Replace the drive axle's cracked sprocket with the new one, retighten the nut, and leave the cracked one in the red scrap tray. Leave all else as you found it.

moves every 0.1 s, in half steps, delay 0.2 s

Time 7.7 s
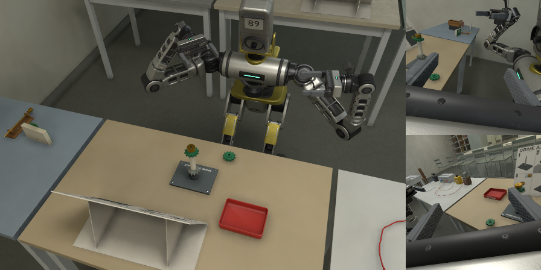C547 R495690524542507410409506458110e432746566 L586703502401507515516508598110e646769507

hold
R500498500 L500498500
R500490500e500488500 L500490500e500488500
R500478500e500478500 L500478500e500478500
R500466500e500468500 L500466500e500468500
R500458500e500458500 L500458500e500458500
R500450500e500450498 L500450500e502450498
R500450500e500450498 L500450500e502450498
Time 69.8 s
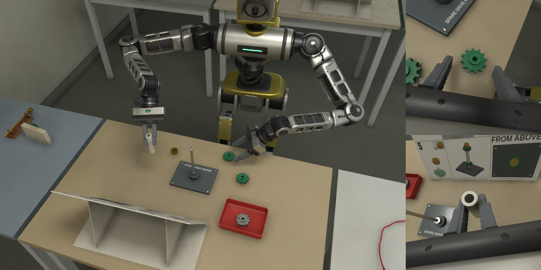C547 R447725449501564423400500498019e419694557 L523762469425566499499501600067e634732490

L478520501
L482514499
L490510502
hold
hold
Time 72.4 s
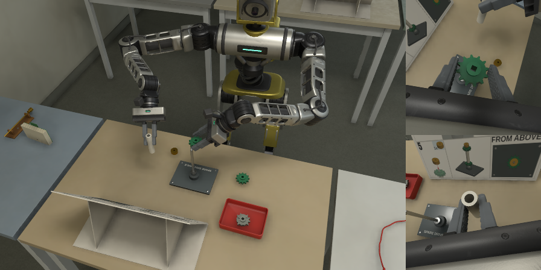C547 R447725449501564424400500498019e419694557 L486722448425566504505500600050e590709471

L496522498
hold
hold
L500500500
hold
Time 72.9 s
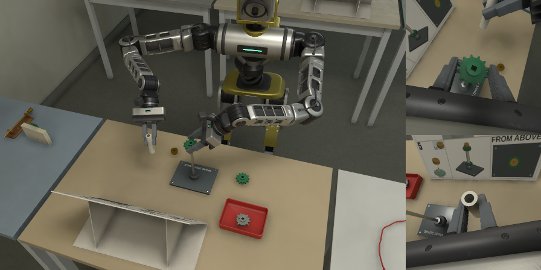C547 R447725449501564424400500498019e419694557 L482723446424565503505500600050e586709472

L500504500500502500500
L498514500
L498520500
L500522500
L502524500
L500530500
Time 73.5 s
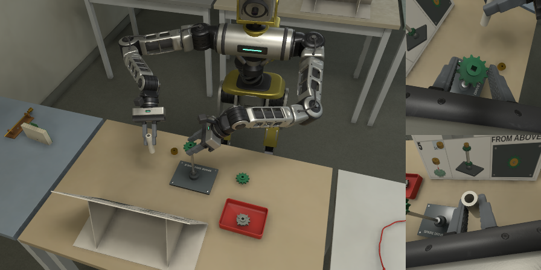C547 R447725449501564424400500498019e419694557 L481726446424565504506500600050e586710472

L500540500
L500552500
L500558500
L500560498
L500560498
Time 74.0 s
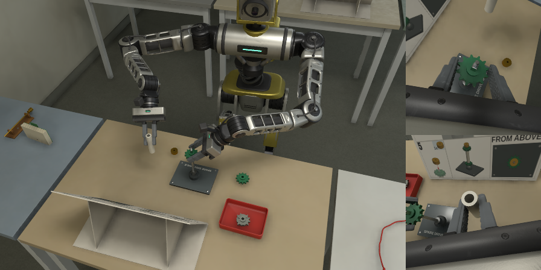C547 R447725449501564423400500498019e419694557 L482735446424565504506501600050e587715473

L500560500
L500558500
L500550500
L498538500
L500526498
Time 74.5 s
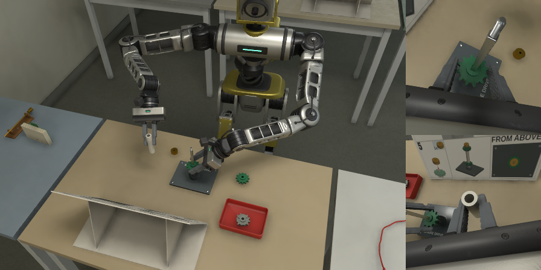C547 R447725449501564424400500498019e419694557 L482752446424565504506500600050e587723477

L500514498
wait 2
L500502500
hold
L500502500500500498525
hold
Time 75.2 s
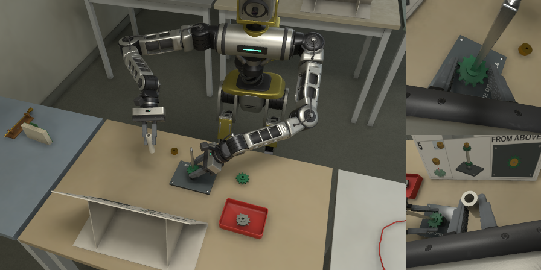C547 R447725449501564423400500498019e419694557 L482758446424565504506500600050e587725478

hold
hold
R510494498500498500500 L508490500
R528486497500496500500 L526476499
R550476494500494500500 L550464496500498502500
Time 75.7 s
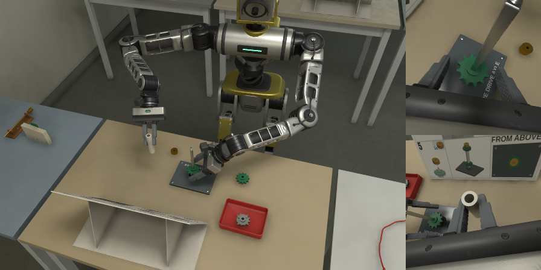C547 R447725449501564424400500498019e419694557 L482758446425566504506500600075e586725478

R570466488500492500500 L574456496500490502500
R586460487500490500500 L592466499500476500500
R592460487500490500500 L604486501502458500500e612516517
R586460489500490500500 L608510503502448500500
R576464490500490500500 L606526503500444502500
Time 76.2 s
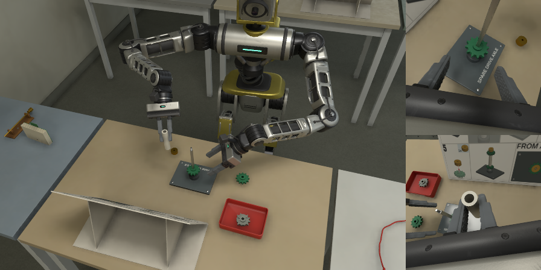C547 R465717446507564424400500491019e421693548 L500749445425566493492501600075e604724476

R562476492500492500500 L600536503500444502500
R548490491500494500500 L594544503500448502500
R532504493500496500500 L578544500500456500500
R516518498e504500492 L554534500500468500500
R506522500 L530520501500482500500
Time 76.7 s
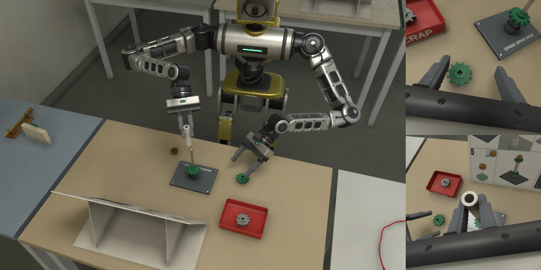C547 R483710443513564425401500484019e426692535 L528758446437565458444500583075e630733489

L512508500
R500504500 L504504500500498500500
L500502500
hold
hold
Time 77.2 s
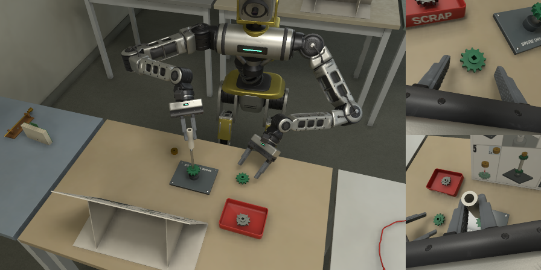C547 R484714443513565425401500483019e426692534 L534761446442564450435500576075e634736494

R498510500
R498518502
R498522502
R498524500
R500530500
R500536500
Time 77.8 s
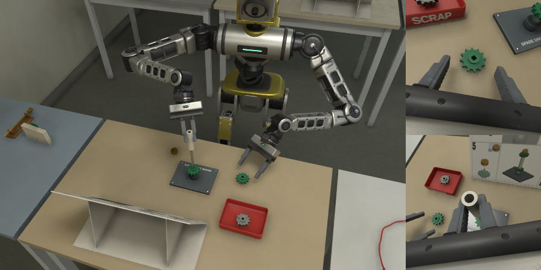C547 R484716443513565425401500483019e426694534 L534761446442564450435500576075e634736494

R500548500
R500558500
R500562500
R500562500
R500556500e502516502
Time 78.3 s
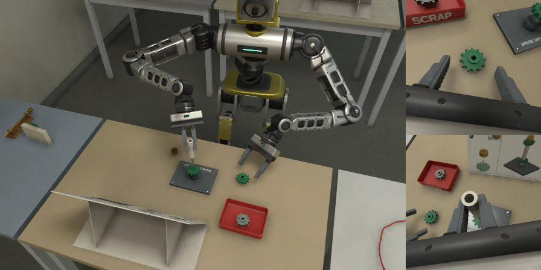C547 R484729443513565425401500483019e426699535 L534761446442564450435500576075e634736494

R500550500
R500534500
R500522500
R500510500
hold
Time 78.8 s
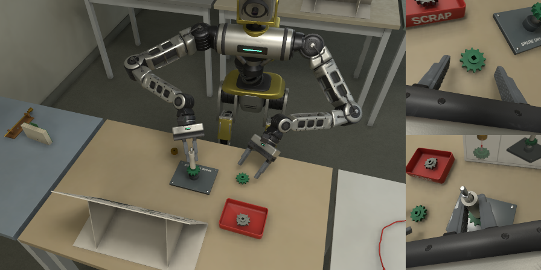C547 R484742443513565425401500483019e427704536 L534761446442564450435500576075e634736494

hold
R500502500500500500537
hold
hold
hold
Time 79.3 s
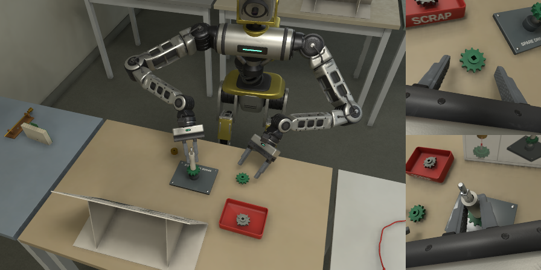C547 R484744443513564425401500483036e427705536 L534761446442564450435500576075e634736494

R500492508 L496504496
R497480524 L488512490
R493466538 L482520485
R491458548 L480522483
R486466554506500500500 L482522483
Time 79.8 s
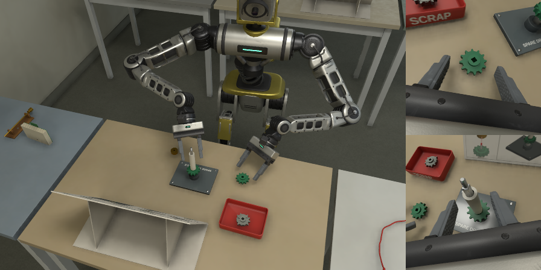C547 R484741447513564425401500483056e426704538 L532763444442564450435500576075e633737494

R480484553516500502500 L484518488
R472512549528500505500 L488512492
R465542547544502505500
R457564547556504508500
R452574551562504510500
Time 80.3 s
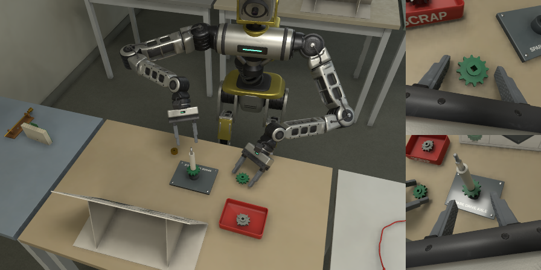C547 R479737460512573432401500483056e421698547 L528768441442564450435500576075e628739493

R450572553564504510500e509496472
R454566553562502510500e511498468
R463554543550502508500
R473538531536502505500
R483522518522502505500
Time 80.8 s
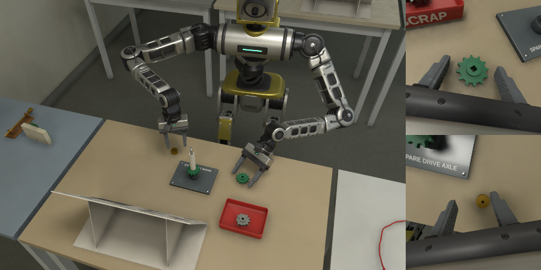C547 R465757475503599486401501487056e423697542 L528768441442564450435500576075e628739493

hold
hold
hold
L500500500500500500469
hold
hold
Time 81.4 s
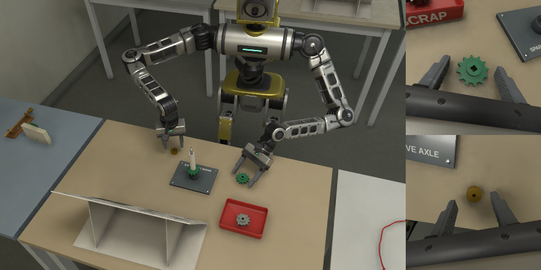C547 R463761478500600500401500488056e424699539 L528768441442564450435500576075e628739493

hold
L500490500
L500470500
L490448500
L476434501500504500500
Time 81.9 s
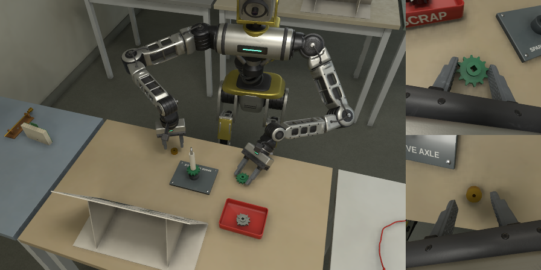C547 R463761478500600500401500488056e424699539 L528767441442564450435500576050e628739493

L456426503500506500500
L436428504500510500500
L426434506500512498500
L424434508500512500500
L426432508500510500500
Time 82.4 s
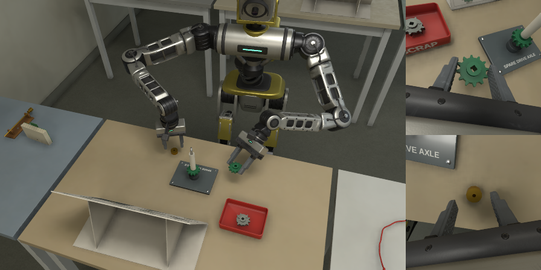C547 R463761478500600500401500488056e424699539 L521751441440564452437500578050e619734485

L426432506500510500500
L424434506500512500500
L426434506500512500500
L434440506500510502500
L444450504500508502500
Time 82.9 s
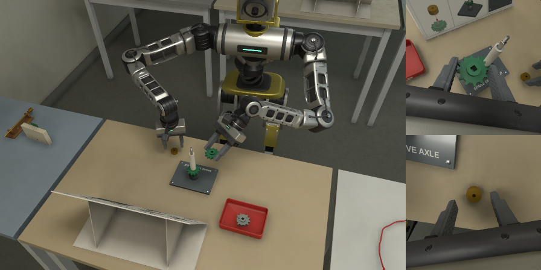C547 R463761478500600500401500488056e424699539 L498731443435565460447500585050e599725476

L456464503500506500500
L466480503498506500500
L476500503
L488516502
L496520500
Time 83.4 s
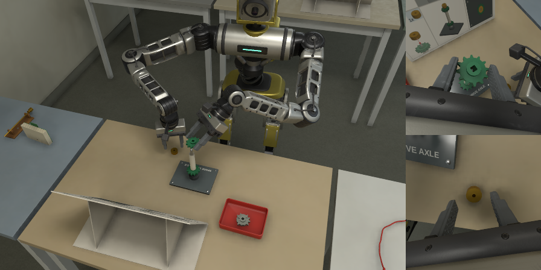C547 R463761478500600500401500488056e424699539 L484720445433565465454500589050e585716474

hold
hold
hold
L502510500
L502520500
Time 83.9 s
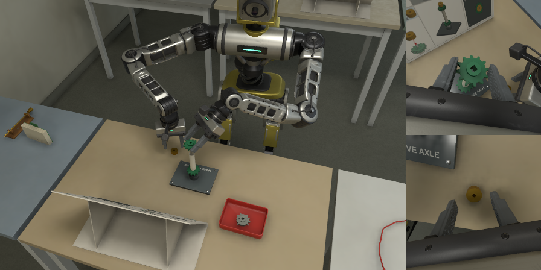C547 R463761478500600500401500488056e424699539 L482722445432564465454501589050e584717475

L500524500
L500522500
L500522500
L500520500
L500520500
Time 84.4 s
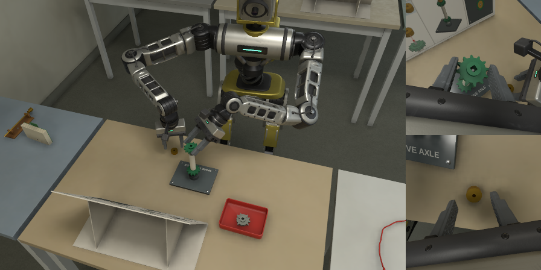C547 R463761478500600500401500488056e424699539 L482727445432564465454501589050e585720475

L500518500
L500510500
hold
hold
L500500500500500500525
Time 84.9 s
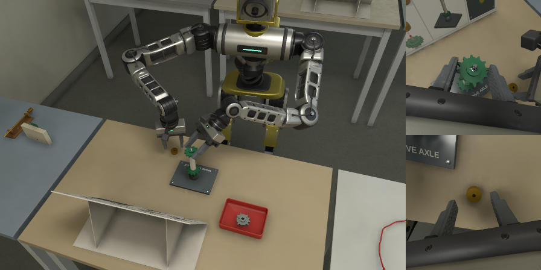C547 R463761478500600500401500488056e424699539 L482732445432564465454501589050e586722476

hold
hold
hold
R500510500 L508494504
R500528500 L520482511
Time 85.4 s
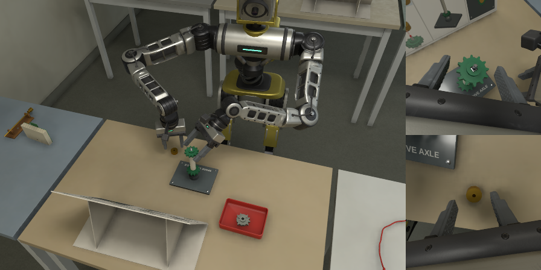C547 R463761478500600500401500488056e424699539 L482732445432564465454501589075e586722476

R500540502 L534472513
R500540502 L546464515
R498528500 L552474508
R500512500 L556494492502496500500
L561514474500494500500
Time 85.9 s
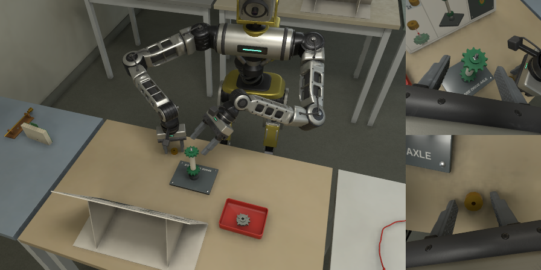C547 R462769478500600500401500488056e425701539 L490725448432564465454501589075e591721475

L565528462500494500500
R500500500 L567536456500494502500
L565536456500492502500
L555530462
L539520473500496500500
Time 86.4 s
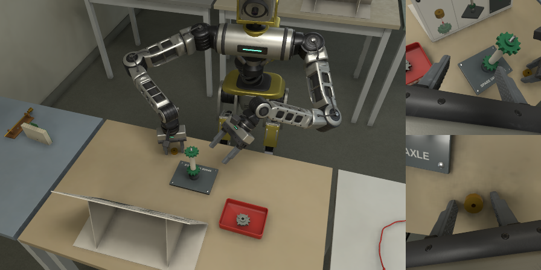C547 R462770478500600500401500488056e425702539 L506730440433564461450500587075e607724476

L522512485
hold
hold
hold
hold
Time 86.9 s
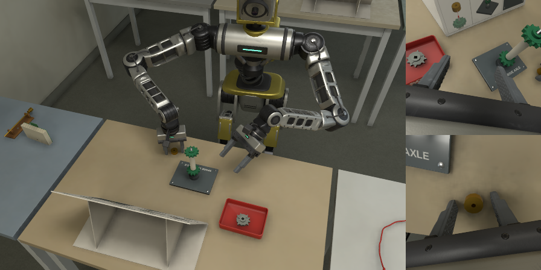C547 R462770478500600500401500488056e425702539 L515735434434563459447500585075e615726479

R500500500500500500465
hold
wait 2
R500496500
R500478500
R500458498500498500504
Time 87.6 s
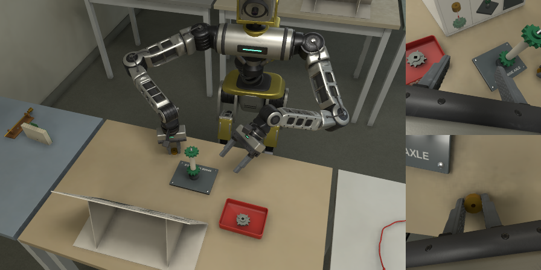C547 R462770478500600500401500488027e425702539 L515735434434564459447500585075e615726479

R504446494500484500500
R508440490500468500500
R510444484500450500500
R513454482502438500500
R513458480500434500500
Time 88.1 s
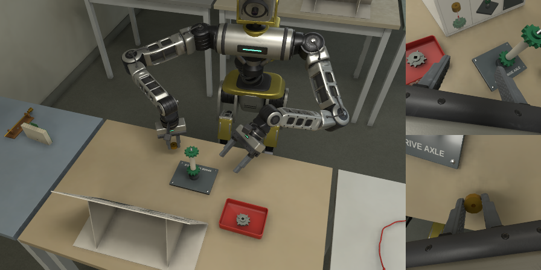C547 R463758477500600499403500476028e425698538 L515735434434564459447500585075e615726479

R513460480500432500500e511478476
R513458480500432500500
R515458478500432500500
R515458478500432500500
R515460480500434500500
